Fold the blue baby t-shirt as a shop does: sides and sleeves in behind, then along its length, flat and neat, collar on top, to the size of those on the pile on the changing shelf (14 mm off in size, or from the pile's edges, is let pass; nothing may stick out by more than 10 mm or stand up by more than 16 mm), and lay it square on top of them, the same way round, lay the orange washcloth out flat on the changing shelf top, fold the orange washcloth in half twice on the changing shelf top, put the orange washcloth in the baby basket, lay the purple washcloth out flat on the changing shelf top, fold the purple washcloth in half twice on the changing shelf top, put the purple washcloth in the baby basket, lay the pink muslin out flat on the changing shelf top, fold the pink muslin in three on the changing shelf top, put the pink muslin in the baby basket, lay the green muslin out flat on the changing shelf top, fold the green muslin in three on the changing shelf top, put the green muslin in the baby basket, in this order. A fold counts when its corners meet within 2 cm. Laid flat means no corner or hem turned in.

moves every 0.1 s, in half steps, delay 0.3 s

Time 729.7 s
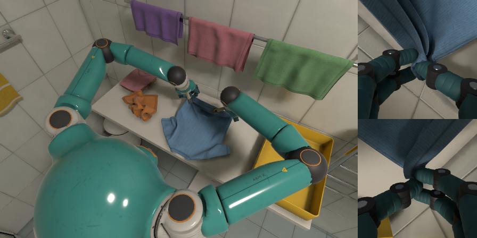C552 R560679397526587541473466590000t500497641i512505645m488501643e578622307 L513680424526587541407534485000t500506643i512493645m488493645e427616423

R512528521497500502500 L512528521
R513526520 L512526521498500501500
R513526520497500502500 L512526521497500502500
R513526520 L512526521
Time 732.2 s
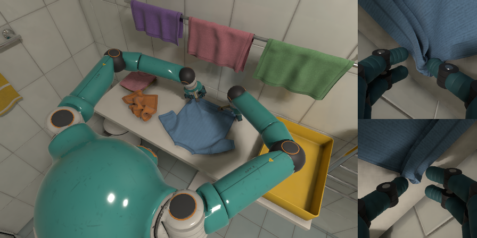C552 R569694410524589538474469591019t500481646i512518647m488516647e574631317 L521694438524589538407532484021t500520645i512482646m488482647e433626423

R508496514509500495500t500498500i500502500m500503500 L508496514508500494500t500502500i500498500m500498500
R506494511508500494500i500502500m500502500 L506494511509500495500
R504494505506500495500t500498500i500503500m500503500 L502494506508500497500t500503500i500497500m500497500
R503488500 L500486503501494494500t500502500i500498500
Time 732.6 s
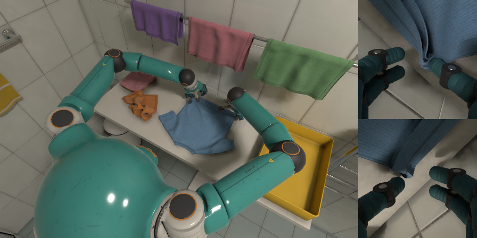C552 R571694412527586543473464589027t500477646i512521647m488521647e574631317 L523694440527586543408536486027t500523645i512478646m488478647e434626423

R502482496500500500500t500497500i500503500m500503500 L494482499495490494500t500503500i500497500m500497500
R498474491 L491474495495488494500
R496466485497500502500t500497500i500503500m500503500 L488466492493486495500t500503500i500497500m500497500
R497460480t500497500 L486460488493486495500
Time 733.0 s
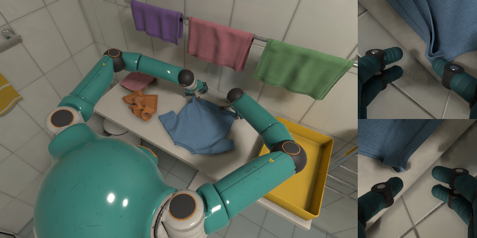C552 R572692414530583547471461588032t500475646i512524647m488524647e575631316 L523692442529583547409540486033t500525646i512476646m488476647e433626423

R497460477497500502500i500502500m500502500 L484460487493488495500i500498500
R497474487 L488476492495492497500
R499490496
L498500501500500500500
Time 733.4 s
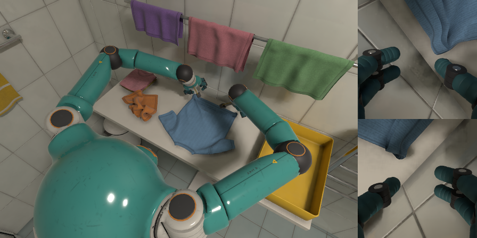C552 R571684410529584545472462588039t500471646i512527647m488527647e576626313 L520684440529584546414543474039t500528646i512473647m488473647e429622424

hold
L500498500
hold
hold
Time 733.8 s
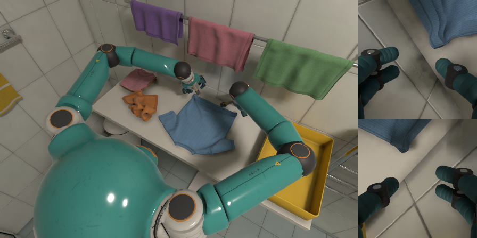C552 R571682409528585545472463588040t500471646i512528647m488528647e576625312 L519682439528585545415544472040t500529646i512472647m488472647e429621424

R475498484493492501500t500495500i500505500m500505500 L501500494501502502500
R448496467486484501500t500497500i500504500m500504500 L502502486502506503500
R440494461483482501500t500491500i500509500m500509500 L502502483504506502500
R440494461483482501500t500497500i500503500m500503500e499482498 L500502484504506502500
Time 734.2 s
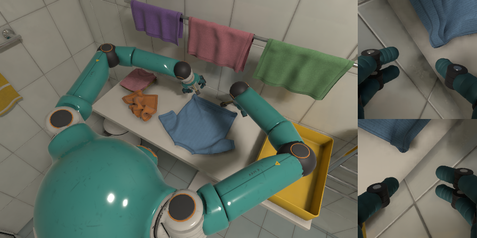C552 R570682409528585544472463589041t500470646i512528647m488528647e576625312 L519682439528585545415544472040t500529646i512472647m488472647e429621424

R442496462483482501500t500490500i500510500m500510500e495480504 L500504487502506503500
R442498462481482502500t500497500i500504500m500504500e495484507 L500504487502508503500
R441498465483482504500t500490500i500511500m500511500e493488511 L502504486502508503500
R441500465483482504500t500497500i500504500m500504500 L501506489504506505500
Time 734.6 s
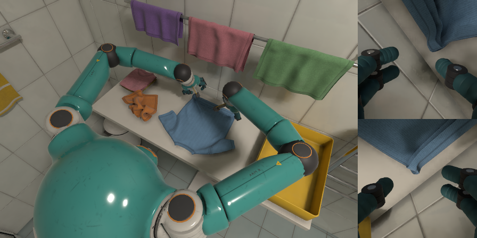C552 R557681400522590537460473588054t500464646i512535647m488535647e576621312 L519682436529584546413543477040t500529646i512472647m488472647e429621423

R443496466483482501500t500489500i500510500m500510500 L503504490505506503500
R445498467483482501500t500496500i500504500m500504500 L501508489504506502500
R444498468481482502500t500489500i500511500m500511500 L501508492502506503500
R444500468483482504500t500496499i500504499m500504499 L502506493502506503500
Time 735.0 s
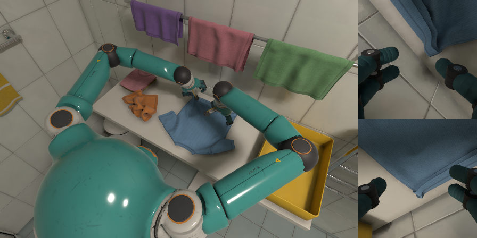C552 R544680392516595528449484584071t500456646i512544647m488544647e575619314 L520683433529584547410541482040t500529646i512472647m488472647e430621423

R440506466485480504500t500489499i500511499m500511499 L502506493
R439512465487478506500t500497500i500503500m500503500 L502510493
R434522463487476506500t500490500i500510500m500510500e488502520 L503514495
R434530463487476506500t500499500i500501500m500501500 L502516496
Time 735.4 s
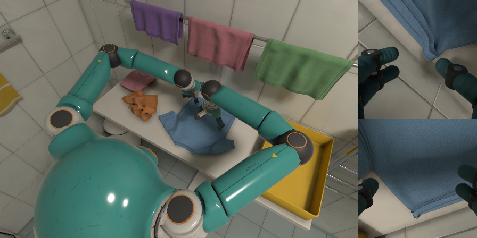C552 R532681385511598518438493578089t500446646i512552647m488552647e572619318 L520684432530583547409540487040t500529646i512472647m488472647e431621423

R438534467487476506500t500491500i500508500m500508500 L502516496
R445538470487478506500t500498500i500502500m500502500 L502518496500502500500
R458534477487478506500t500490500i500510500m500510500 L503514498
R472530484487478506500i500510500m500510500 L503514498
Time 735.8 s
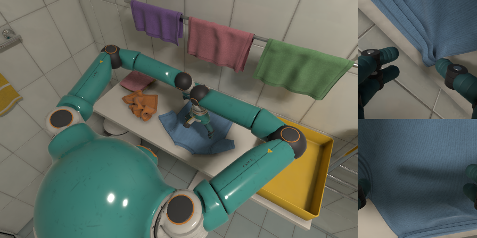C552 R518686377505599509425497566103t500439646i512560647m488560647e569621323 L520687431529583547409540487040t500529646i512472647m488472647e432623423

R488524494492486503500 L502514499
R497520500t500496500 L500512500
R500518500 L498510501
R500516500 L500510500
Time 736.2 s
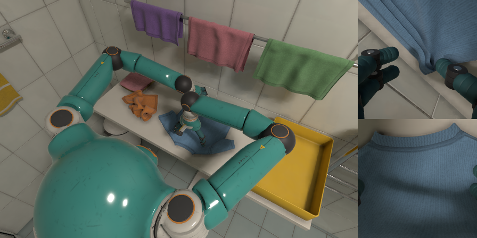C552 R510692373501600501416500555123t500430646i512570647m488570647e567624327 L521690430530583547409540488040t500529646i512472647m488472647e433624423

R500514500 L500510500
R500512500 L500508500
R500508500
hold
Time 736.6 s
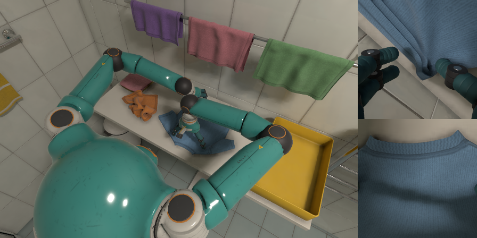C552 R509696373500600500415500553126t500426646i512573647m488573647e567627328 L521693430530583547409540488040t500529646i512472647m488472647e433625423

hold
R500502500 L501502502
R500504500 L502502503
R496504495 L504500505
R494502489t500501500 L504500505
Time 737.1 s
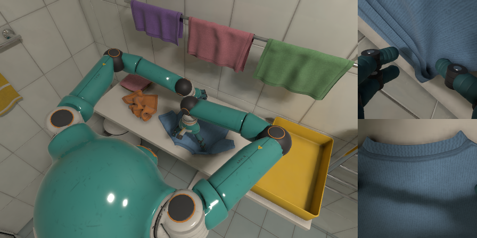C552 R510698373500600500415500553126t500425646i512573647m488573647e567628328 L521694430530583547409540488040t500529646i512472647m488472647e433626423

R493502488 L505500506
R492502486i500499500 L505500506
R492502486t500501500 L505500506
R493502485m500499500 L505500506
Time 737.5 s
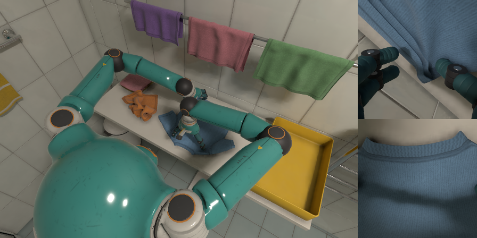C552 R509698372500600501415500553126t500425646i512573647m488573647e567628327 L522694431530583547409540488040t500529646i512472647m488472647e434626423

R493502485 L505500506
R492502486 L505498506
R493502488 L505498506
R493502488t500501500 L506500508
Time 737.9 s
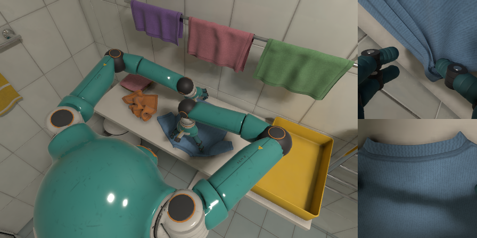C552 R507698369500600501415500553126t500426646i512573646m488573647e567628327 L523694432530583547409540488040t500529646i512472647m488472647e434626423

R492502486 L506500508
R492502486 L503500508
R492502486 L505500506
R492502486 L505500506
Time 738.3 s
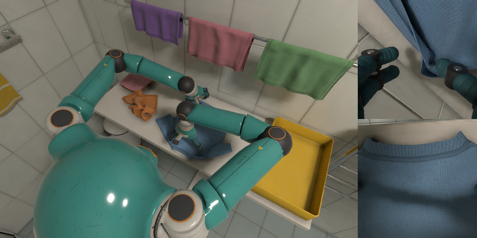C552 R505698366500600501415500553126t500426645i512573646m488573647e568628327 L524694434530583547409540488040t500529646i512472647m488472647e435627422

R493502488 L505500506
R493502488t500499500 L505500506
R495502491
hold
